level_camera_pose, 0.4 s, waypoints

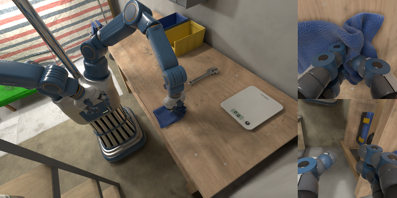R -294 496 359, 26 95 14, 79 -30 53, 30, tips 0 -27 116, 15 25 117, -15 25 117. L 41 607 384, 0 100 0, 88 0 47, 0, tips 0 12 116, 19 -7 119, -14 -9 120. Camera 642, -12 80 59, 99 14 0
R426624340526595514579470553030t500500500i500500500m500500500 L510652346500600500588500547000t500500500i500500500m500500500

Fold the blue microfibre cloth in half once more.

R427624340526595514579470553030m500501501 L515652347500600500588500547000t500485489i496511494m499513493
